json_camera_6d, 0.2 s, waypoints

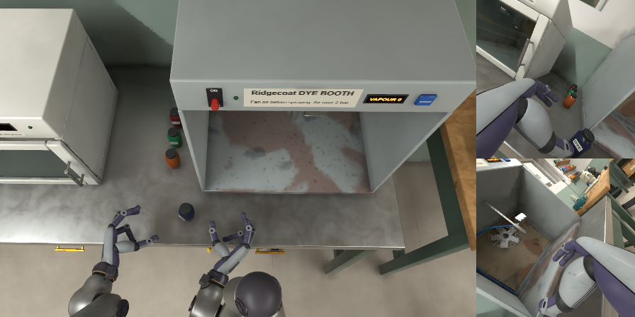R -28 190 1072, -23 -86 45, 97 -21 10, 80, tips 16 3 137, 27 100 138, 6 100 138, -11 31 88. L -270 190 1030, 72 -32 61, 61 72 -33, 85, tips 16 0 137, 27 -102 138, 6 -102 138, -11 -31 88. Camera 1123, -1 -42 -91
{"right": {"position": [-0.028, 0.190, 1.072], "rotation": [-0.011, -0.465, -0.885, 0.972, -0.213, 0.099], "gripper": 0.080, "thumb": [0.016, 0.003, 0.137], "index": [0.027, 0.100, 0.138], "middle": [0.006, 0.100, 0.138], "ring": [-0.011, 0.031, 0.088]}, "left": {"position": [-0.270, 0.190, 1.030], "rotation": [0.332, -0.611, -0.719, 0.606, 0.722, -0.334], "gripper": 0.085, "thumb": [0.016, 0.000, 0.137], "index": [0.027, -0.102, 0.138], "middle": [0.006, -0.102, 0.138], "ring": [-0.011, -0.031, 0.088]}}

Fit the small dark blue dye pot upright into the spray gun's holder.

{"right": {"position": [-0.103, 0.217, 1.068], "rotation": [-0.018, -0.467, -0.884, 0.981, -0.178, 0.074], "gripper": 0.079, "thumb": [0.016, 0.003, 0.136], "index": [0.027, 0.100, 0.138], "middle": [0.005, 0.099, 0.138], "ring": [-0.011, 0.031, 0.088]}, "left": {"position": [-0.350, 0.196, 0.977], "rotation": [0.337, -0.613, -0.715, 0.605, 0.723, -0.334], "gripper": 0.085, "thumb": [0.016, 0.000, 0.137], "index": [0.028, -0.102, 0.138], "middle": [0.005, -0.102, 0.138], "ring": [-0.011, -0.030, 0.088]}}
